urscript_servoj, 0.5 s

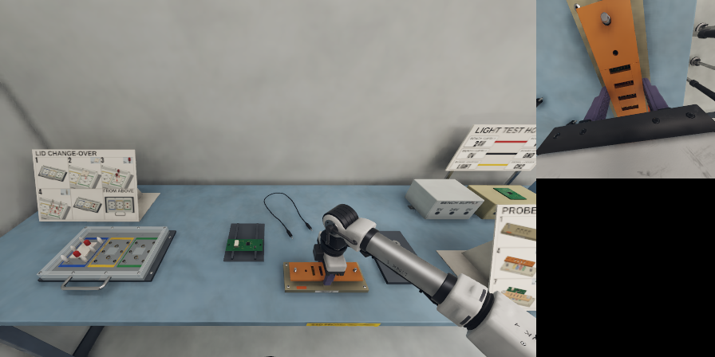R joints 90 91 -93 128 -91 87 -53, 580 -167 41, 0 0 -100, -100 -2 0, 56. Torso joints 680. Base. Camera 258 2 609, 82 2 -57, 2 -100 0
servoj([1.5705, 1.5909, -1.6265, 2.2346, -1.5902, 1.5149, -0.9316])
rq_move(126)
set_torso([0.680])
set_base([0.000, 0.000, 0.0000])

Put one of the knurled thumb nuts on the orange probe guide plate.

servoj([1.5714, 1.5962, -1.6172, 2.2364, -1.5801, 1.5185, -0.9309])
rq_move(98)
set_base([0.000, 0.000, 0.0001])
